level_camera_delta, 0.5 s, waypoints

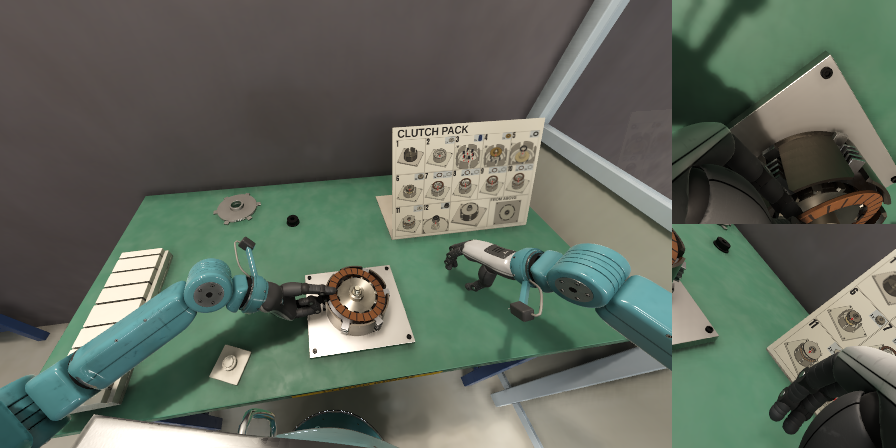R 283 478 283, -5 99 11, -43 -12 89, 40, tips 15 19 124, 23 74 125, 7 74 125. L -14 460 226, 98 2 20, -1 -99 16, 0, tips 15 -39 125, 17 -53 125, 7 -45 63. Base. Camera 545, 0 74 68, 100 0 0

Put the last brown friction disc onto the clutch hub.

R500500500500500500499t500500500i500500500m500500500 L479497497504505509508t500509500i499489500m500500502
